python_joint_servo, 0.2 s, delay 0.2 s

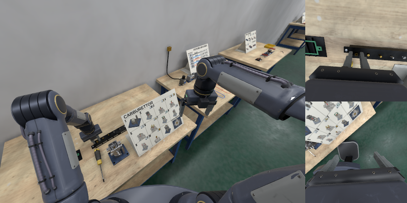R joints -2 6 14 95 -21 85 19, 391 -214 369, 0 0 -100, 0 -100 0, 110. L joints 1 44 -26 98 -1 34 15, 463 344 48, 0 0 -100, 55 -84 0, 22. Torso joints 593. Base. Camera 55 -5 772, 72 -5 -69, -6 -100 0
right.servo_j([-0.030, 0.104, 0.251, 1.665, -0.363, 1.483, 0.334])
right.gripper.move(0.110)
left.servo_j([0.020, 0.769, -0.461, 1.713, -0.018, 0.590, 0.254])
left.gripper.move(0.022)
torso.move(0.593)
base.move(0.000, 0.000, 0.000)

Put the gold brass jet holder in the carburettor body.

left.servo_j([0.031, 0.793, -0.453, 1.708, -0.013, 0.570, 0.251])
